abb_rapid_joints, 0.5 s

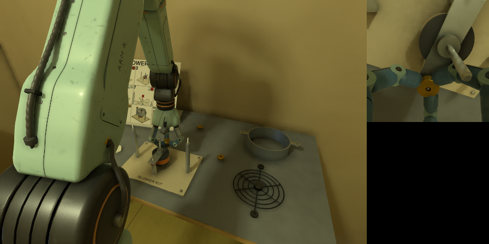R joints -13 27 115 -2 31 -68, 411 99 63, -1 1 -100, 13 99 0, 17, tips 0 -17 131, 16 5 131, -12 11 131. Torso joints 280. Base. Camera -113 -190 526, 78 34 -53, 39 -92 0
MoveAbsJ [-12.7,26.8,115.5,-2.4,30.9,-67.9], vmax, fine, tool0;
g_MoveTo 17.2;
Set_thumb [0.0,-16.5,131.0];
Set_index [16.0,4.6,131.0];
Set_middle [-12.2,11.4,130.8];
Set_torso [280.0];
Set_base [0.0,0.0,0.0];

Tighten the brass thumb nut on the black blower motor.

MoveAbsJ [-12.6,26.5,115.8,-2.2,30.8,-53.7], vmax, fine, tool0;
g_MoveTo 3.2;
Set_thumb [0.0,-6.6,124.0];
Set_index [-3.7,2.1,118.1];
Set_middle [0.1,-5.0,117.6];
Set_base [0.1,0.0,0.0];
